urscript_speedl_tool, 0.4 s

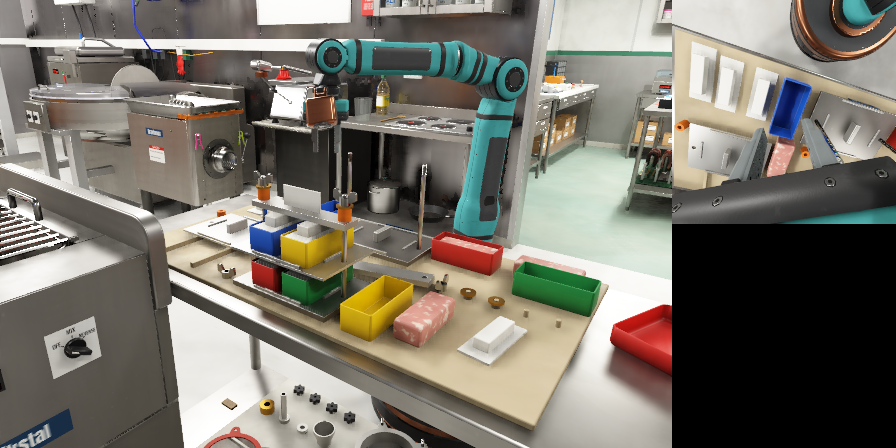R -23 248 1254, 1 100 0, 99 -1 -12, 44. Base. Camera 465, 0 34 94, 100 -1 0

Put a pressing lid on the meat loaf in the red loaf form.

speedl(in_tool([0.104, -0.172, 0.123, 0.00, 0.01, 0.55]), a=5)
rq_move(154)
set_base([0.000, 0.000, 0.000])
